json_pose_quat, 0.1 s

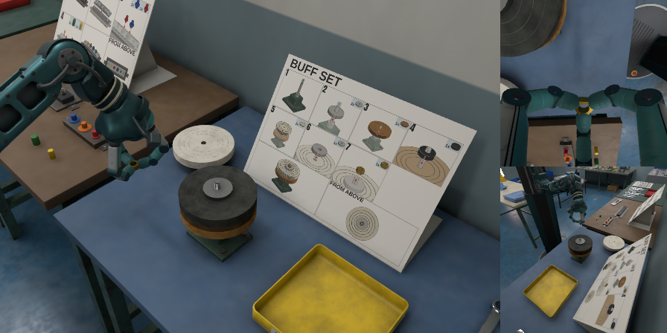R 398 148 165, 1 0 -100, -100 10 -1, 12, tips 0 -14 134, 13 7 135, -12 7 135. Base. Camera 384 -525 726, 26 71 -65, 94 -33 2
{"arm": {"position": [0.398, 0.148, 0.165], "rotation": [0.002, -0.671, 0.741, -0.002], "gripper": 0.012, "thumb": [0.000, -0.014, 0.134], "index": [0.013, 0.007, 0.135], "middle": [-0.012, 0.007, 0.135]}, "base": [0.000, 0.000, 0.000]}

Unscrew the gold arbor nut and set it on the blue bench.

{"arm": {"position": [0.379, 0.157, 0.117], "rotation": [0.000, -0.671, 0.741, 0.001], "gripper": 0.000, "thumb": [0.000, 0.001, 0.123], "index": [-0.008, -0.006, 0.115], "middle": [0.008, -0.006, 0.116]}}
